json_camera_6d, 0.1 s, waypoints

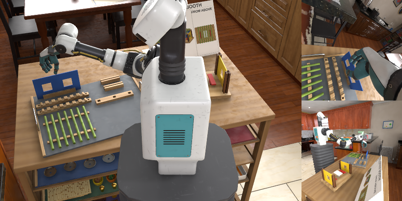R -447 -135 1543, -2 79 62, -94 -23 26, 26, tips 15 26 124, 21 68 125, 4 68 125, -13 68 122, -27 70 109. Base. Camera 1076, -2 -77 -64
{"arm": {"position": [-0.447, -0.135, 1.543], "rotation": [-0.350, 0.572, -0.742, -0.936, -0.233, 0.263], "gripper": 0.026, "thumb": [0.015, 0.026, 0.124], "index": [0.021, 0.068, 0.125], "middle": [0.004, 0.068, 0.125], "ring": [-0.013, 0.068, 0.122], "little": [-0.027, 0.070, 0.109]}, "base": [0.000, 0.000, 0.000]}

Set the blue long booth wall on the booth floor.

{"arm": {"position": [-0.450, -0.153, 1.570], "rotation": [-0.586, 0.507, -0.632, -0.810, -0.376, 0.450], "gripper": 0.027, "thumb": [0.015, 0.025, 0.124], "index": [0.022, 0.067, 0.125], "middle": [0.004, 0.068, 0.125], "ring": [-0.013, 0.068, 0.122], "little": [-0.028, 0.070, 0.109]}, "base": [0.000, 0.000, 0.001]}
